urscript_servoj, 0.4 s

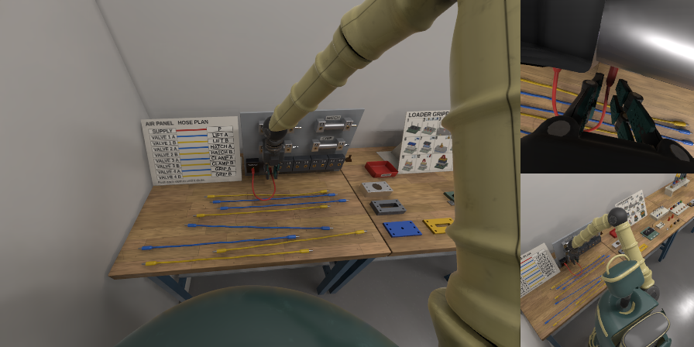R joints 139 -1 27 108 -34 -33 39, 701 15 87, 11 2 -99, 17 -98 0, 24. Torso joints 556. Head 6 43. Camera 133 8 609, 73 7 -68, 10 -100 0
servoj([2.4306, -0.0097, 0.4691, 1.8806, -0.6006, -0.5775, 0.6866])
rq_move(201)
set_torso([0.556])
set_head([0.0985, 0.7508])

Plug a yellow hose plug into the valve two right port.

servoj([2.4761, 0.0165, 0.4924, 1.9054, -0.5996, -0.6133, 0.6923])
set_head([0.0964, 0.7492])
